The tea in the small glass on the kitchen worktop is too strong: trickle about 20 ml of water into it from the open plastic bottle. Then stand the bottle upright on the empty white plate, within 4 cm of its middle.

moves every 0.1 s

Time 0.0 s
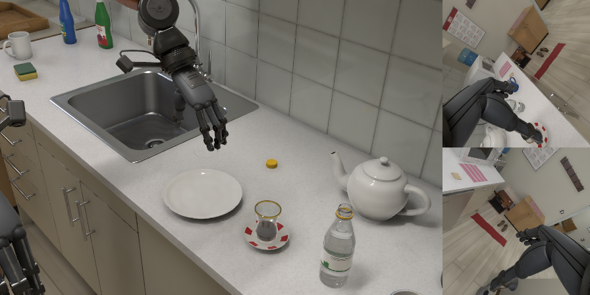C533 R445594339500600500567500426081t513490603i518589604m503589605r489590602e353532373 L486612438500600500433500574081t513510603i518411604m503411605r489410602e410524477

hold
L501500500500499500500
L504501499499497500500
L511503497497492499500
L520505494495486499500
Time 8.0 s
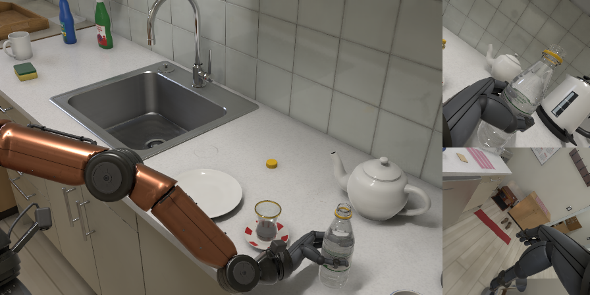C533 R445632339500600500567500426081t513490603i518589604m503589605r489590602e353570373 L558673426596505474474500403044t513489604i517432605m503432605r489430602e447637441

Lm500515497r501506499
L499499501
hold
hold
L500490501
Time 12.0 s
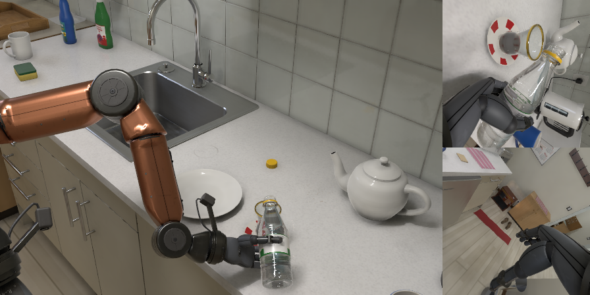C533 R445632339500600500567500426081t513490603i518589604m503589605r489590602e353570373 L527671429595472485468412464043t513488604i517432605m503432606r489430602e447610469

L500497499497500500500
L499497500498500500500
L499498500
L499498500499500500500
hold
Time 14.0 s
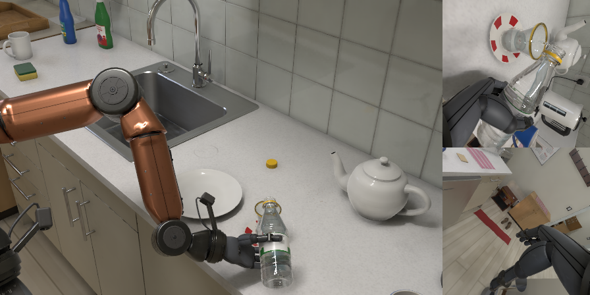C533 R445632339500600500567500426081t513490603i518589604m503589605r489590602e353570373 L527670428595470487468410469043t513488604i517432605m503432606r489430602e446610471

hold
L500497499499500500500
L500497500
L500497500499500500500
L499498500
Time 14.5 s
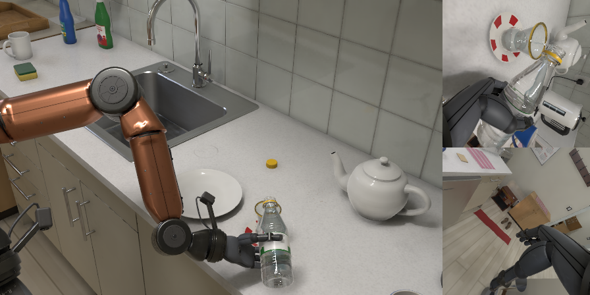C533 R445632339500600500567500426081t513490603i518589604m503589605r489590602e353570373 L527670428595470487468410471043t513488604i517432605m503432606r489430602e446609471

L499498500499500501500
hold
L500498500500500500500
L500501501504500500500
L499503502508500500500
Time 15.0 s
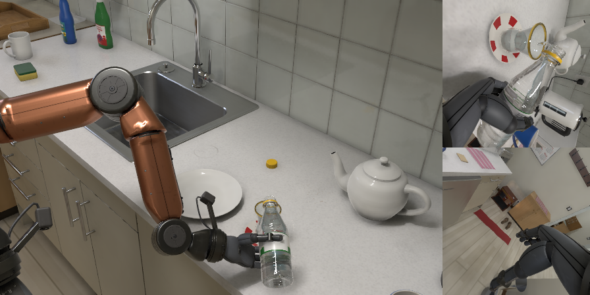C533 R445632339500600500567500426081t513490603i518589604m503589605r489590602e353570373 L527670428595471486468411468043t513488604i517432605m503432606r489430602e446609471

L499505503513500500500
L499506504516500500500
L499503505516500500500
L499499506514500500500
L500497504509500500500
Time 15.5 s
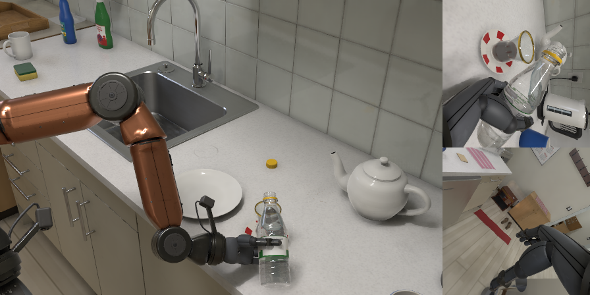C533 R445632339500600500567500426081t513490603i518589604m503589605r489590602e353570373 L527672430595475479468422447043t512488604i517432605m503432606r489430602e447610467

hold
hold
hold
hold
hold
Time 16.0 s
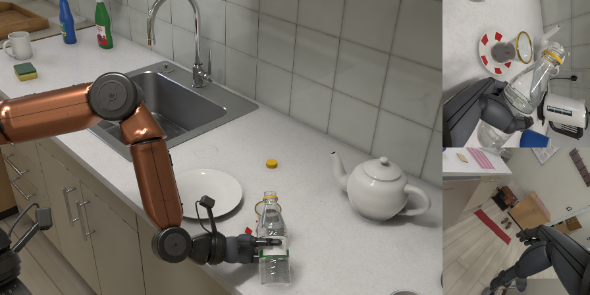C533 R445632339500600500567500426081t513490603i518589604m503589605r489590602e353570373 L527672430595476479468423444043t512488604i517432605m503432606r489430602e447610466

hold
hold
hold
hold
hold
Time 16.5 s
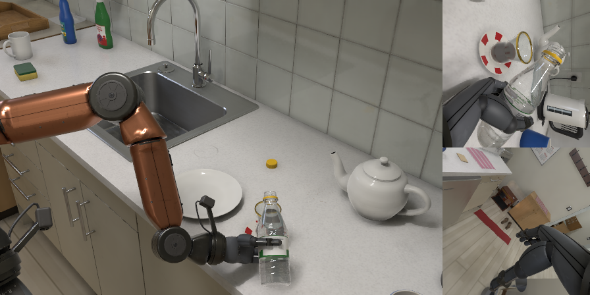C533 R445632339500600500567500426081t513490603i518589604m503589605r489590602e353570373 L527672430595476479468423444043t512488604i517432605m503432606r489430602e447610466

L494496501503501500500
L489492502506502499500
L483488504509504498500
L478486505512505498500
L474483507515506497500
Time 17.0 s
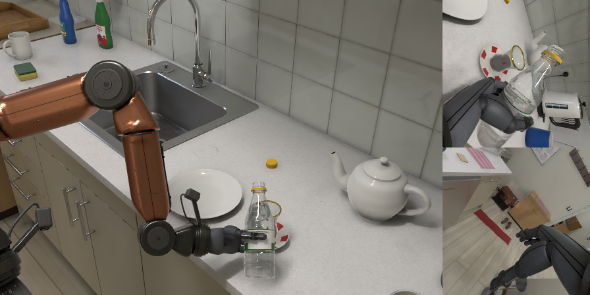C533 R445632339500600500567500426081t513490603i518589604m503589605r489590602e353570373 L518668432592478469462434435043t512488604i517432605m503432606r489430602e445604468

L472481507517506496500
L472481510517506497500
L473482514517507497500e489478510
L474484520517507496500e489481513
L476487527517506496500
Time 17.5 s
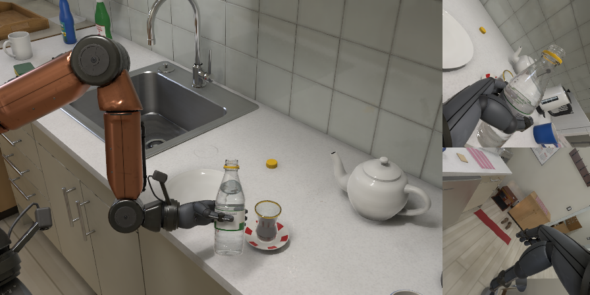C533 R445632339500600500567500426081t513490603i518589604m503589605r489590602e353570373 L503659439586485451450460423043t512488604i517432605m503433606r489430602e440592472

L479490535517506497500
R499500500 L481493542517507497500
L484497549515506497500
L487500553514505497500
L489503554513505497500
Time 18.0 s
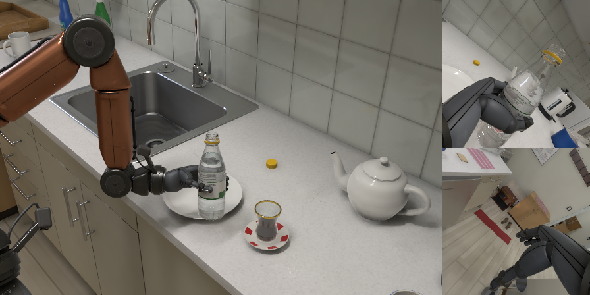C533 R445632339500600500567500426081t513490603i518589604m503589605r489590602e353570373 L494658464580497440440486421043t512488604i517432605m503433606r489430602e433585483

L490506551512505497500
L490511546511504498500
L491515540509503499500
L493517532506502499500
L494519524503502499500
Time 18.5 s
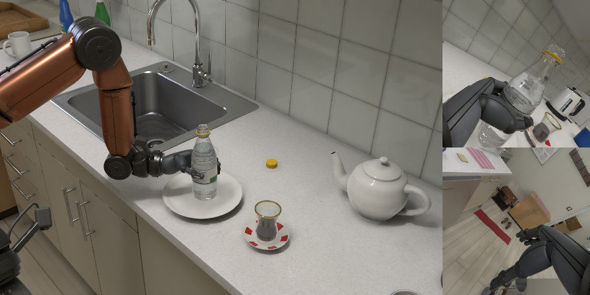C533 R445632339500600500567500426081t513490603i518589604m503589605r489590602e353569373 L490666485576504435435501424043t512488604i517432605m503433606r489430602e432591493

L495516515502501500500
L497512509
L499508504
L499506501
hold
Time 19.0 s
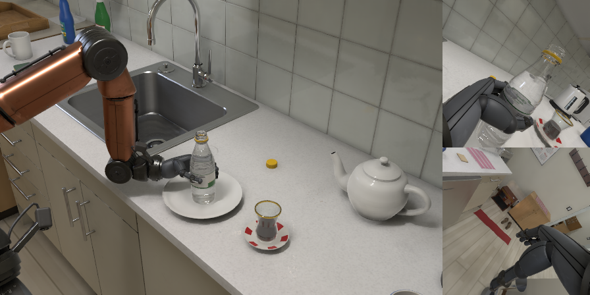C533 R445632339500600500567500426081t513490603i518589604m503589605r489590602e353569373 L489672489575505434434502425043t512488604i517432605m503433606r489430602e433598496

hold
L499500500
hold
hold
hold
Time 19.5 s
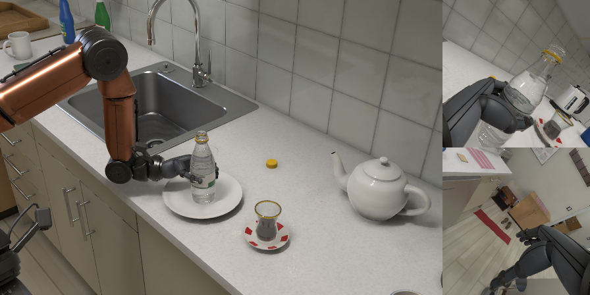C533 R445632339500600500567500426081t513490603i518589604m503589605r489590602e353569373 L489672489575505434434502425043t513488604i517432605m504433606r489430602e433598496

hold
hold
hold
hold
hold
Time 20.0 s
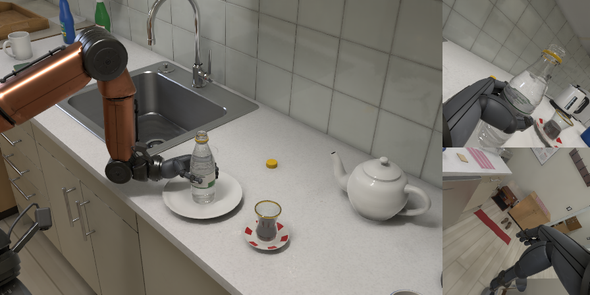C533 R445632339500600500567500426081t513490603i518589604m503589605r489590602e353569373 L489672489575506434434502425043t513488604i517432605m504433606r489430602e433598496

hold
hold
hold
hold
hold
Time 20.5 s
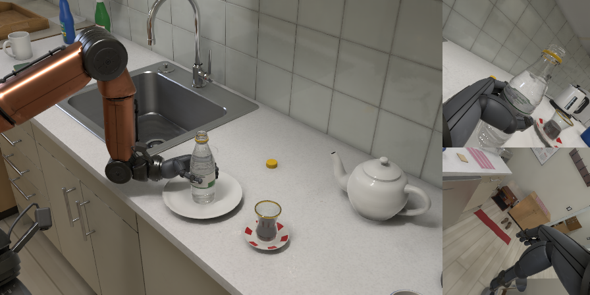C533 R445632339500600500567500426081t513490603i518589604m503589605r489590602e353569373 L489672489575506434434502425043t513488604i517432605m504433606r489430602e433598496

hold
hold
hold
hold
hold
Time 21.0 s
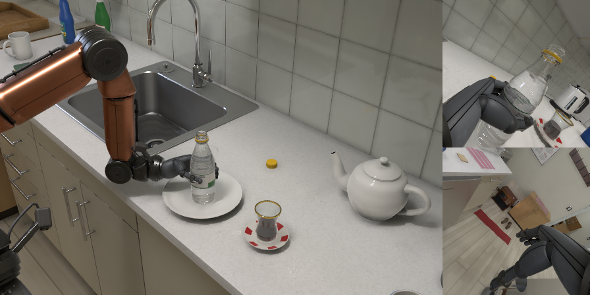C533 R445632339500600500567500426081t513490603i518589604m503589605r489590602e353569373 L489672489575506434434502425043t513488604i517432605m504433606r489430602e433598496

hold
L499500500500500499500t502468490i500521496m500514496
Lt501485498i500509499m500506499r500502500
L500500500500500500500t500501500i500499500m500499500r500499500
Lt500502500i500497500m500497500r500497500
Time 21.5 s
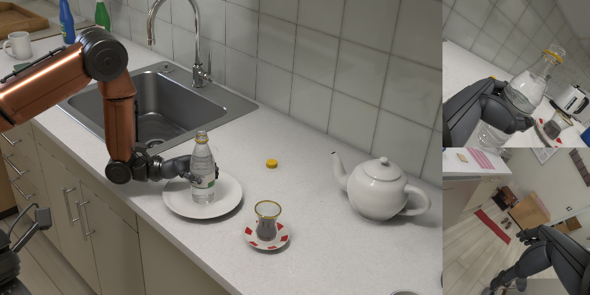C533 R445632339500600500567500426081t513490603i518589604m503589605r489590602e353569373 L489672489575505434434502425046t513490604i518431605m503432606r489429602e433598496

Lt499504500i500496500m500495500r500495500
Lt499512500i500488500m500488499r500488500
Lt500522498i500479498m500479499r500486500
Lt500518499i500485499m500483499
Lt500510499i500492499r500493500
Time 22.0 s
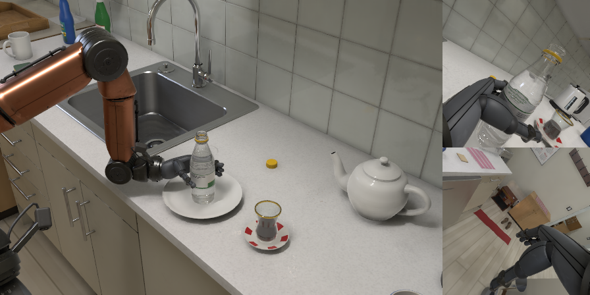C533 R445632339500600500567500426081t513490603i518589604m503589605r489590602e353569373 L489672489575505434434502425081t513511603i518410604m503411605r489414602e433598496

Lm500498500r500495500
hold
Li500501500
hold
L495498504
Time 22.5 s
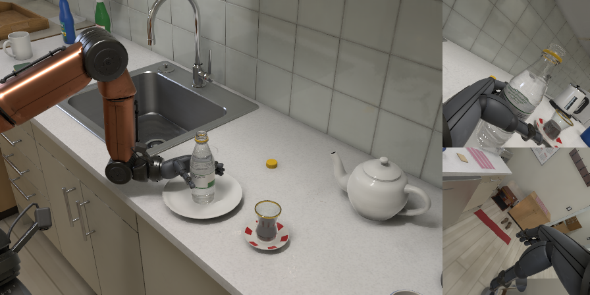C533 R445632339500600500567500426081t513490603i518589604m503589605r489590602e353569373 L489672489575505434434502425081t512511603i518414605m503410605r489410602e433598496

L488497511
L480496519
L472496525
L469491527
L470484527
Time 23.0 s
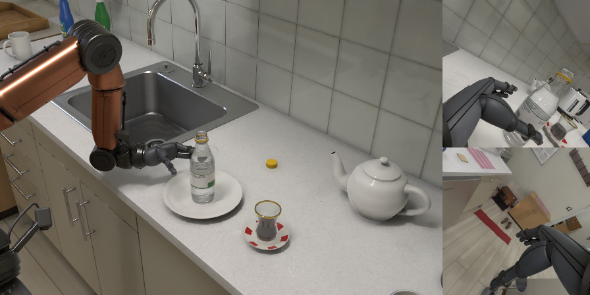C533 R445632339500600500567500426081t513490603i518589604m503589605r489590602e353570373 L476668501575505434434502425081t512511603i517415605m503410605r489410602e429596502

L474481523
L479482518
L485486513
L490491510
L494495506
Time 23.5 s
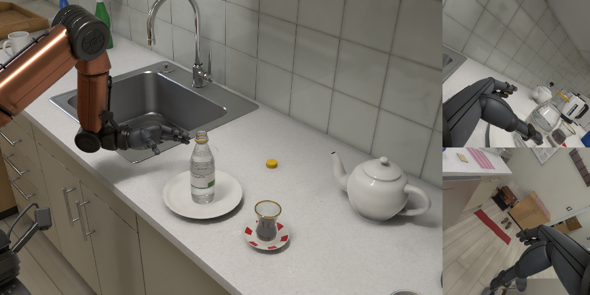C533 R445632339500600500567500426081t513490603i518589604m503589605r489590602e353569373 L467661509575505434434502425081t512511603i517415605m503410605r489410602e422589505

hold
hold
hold
hold
hold
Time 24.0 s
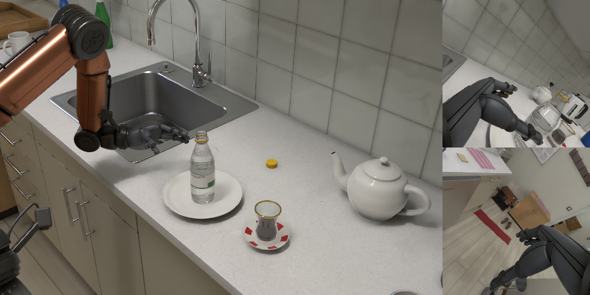C533 R445632339500600500567500426081t513490603i518589604m503589605r489590602e353569373 L467661509575505434434502425081t512511603i517415605m503410605r489410602e422589505

hold
hold
hold
hold
hold
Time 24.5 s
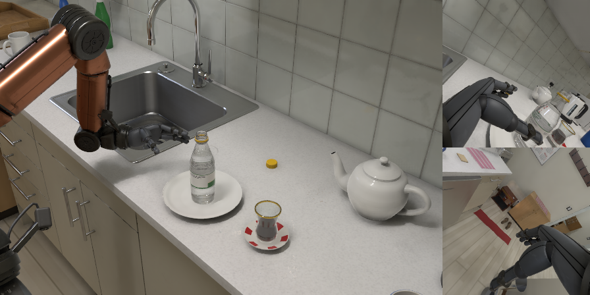C533 R445632339500600500567500426081t513490603i518589604m503589605r489590602e353569373 L467661509575505434434502425081t512511603i517415605m503410605r489410602e422589505

hold
hold
hold
hold
hold
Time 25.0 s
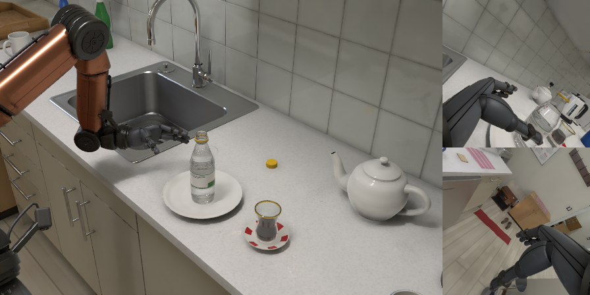C533 R445632339500600500567500426081t513490603i518589604m503589605r489590602e353569373 L467661509575505434434502425081t512511603i517415605m503410605r489410602e422589505

done
